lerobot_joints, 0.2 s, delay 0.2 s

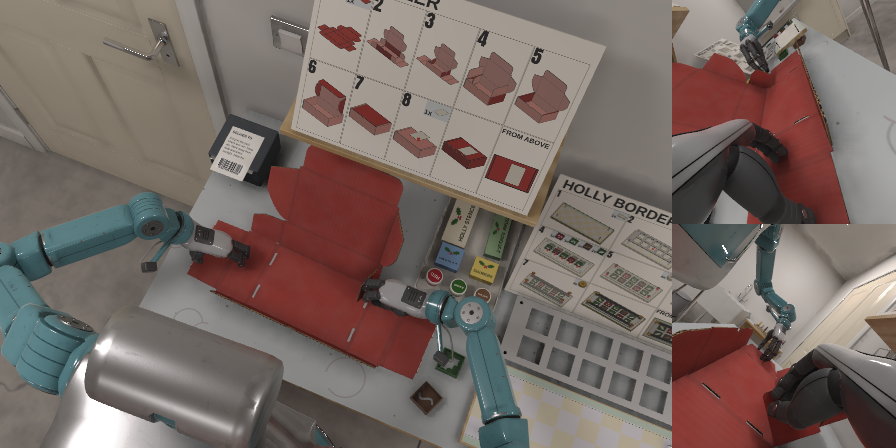R joints 41 44 -54 88 123 -56 -84, 424 -106 920, 0 53 -85, 0 85 53, 4, tips 15 37 124, 21 57 125, 4 56 125. L joints 22 59 -39 115 73 -53 -31, 374 223 877, 1 0 -100, -41 91 0, 72, tips 15 -3 125, 21 -91 125, 4 -91 125. Torso joints 361. Base. Camera 24 -215 2281, 35 17 -92, 44 -90 0
{"right_j1.pos": 40.7, "right_j2.pos": 43.9, "right_j3.pos": -53.6, "right_j4.pos": 88.4, "right_j5.pos": 123.4, "right_j6.pos": -55.7, "right_j7.pos": -84.0, "right_grip.pos": 4, "right_thumb_x.pos": 15.3, "right_thumb_y.pos": 37.1, "right_thumb_z.pos": 124.4, "right_index_x.pos": 20.8, "right_index_y.pos": 56.5, "right_index_z.pos": 125.5, "right_middle_x.pos": 3.8, "right_middle_y.pos": 56.1, "right_middle_z.pos": 125.2, "left_j1.pos": 21.6, "left_j2.pos": 59.3, "left_j3.pos": -39.1, "left_j4.pos": 115.5, "left_j5.pos": 73.0, "left_j6.pos": -53.2, "left_j7.pos": -31.2, "left_grip.pos": 75, "left_thumb_x.pos": 15.0, "left_thumb_y.pos": -3.3, "left_thumb_z.pos": 124.8, "left_index_x.pos": 21.1, "left_index_y.pos": -90.5, "left_index_z.pos": 125.4, "left_middle_x.pos": 4.0, "left_middle_y.pos": -90.5, "left_middle_z.pos": 125.2, "t1.pos": 360.7, "forward.pos": 0.0, "left.pos": 0.0, "turn_left.pos": 0.0}

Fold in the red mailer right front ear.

{"right_j1.pos": 42.7, "right_j2.pos": 44.0, "right_j3.pos": -53.1, "right_j4.pos": 78.9, "right_j5.pos": 128.0, "right_j6.pos": -63.6, "right_j7.pos": -87.6, "right_grip.pos": 5, "right_thumb_x.pos": 15.3, "right_thumb_y.pos": 37.3, "right_thumb_z.pos": 124.4, "right_index_x.pos": 21.0, "right_index_y.pos": 57.1, "right_index_z.pos": 125.5, "right_middle_x.pos": 3.7, "right_middle_y.pos": 56.2, "right_middle_z.pos": 125.2, "left_j1.pos": 21.6, "left_j2.pos": 58.8, "left_j3.pos": -39.6, "left_j4.pos": 114.8, "left_j5.pos": 72.5, "left_j6.pos": -53.7, "left_j7.pos": -31.2, "left_grip.pos": 75, "left_thumb_x.pos": 15.4, "left_thumb_y.pos": -4.1, "left_thumb_z.pos": 124.6, "left_index_x.pos": 21.2, "left_index_y.pos": -90.0, "left_index_z.pos": 125.5, "left_middle_x.pos": 4.2, "left_middle_y.pos": -91.2, "left_middle_z.pos": 126.3, "t1.pos": 359.5, "forward.pos": -0.1, "left.pos": 0.0, "turn_left.pos": 0.0}
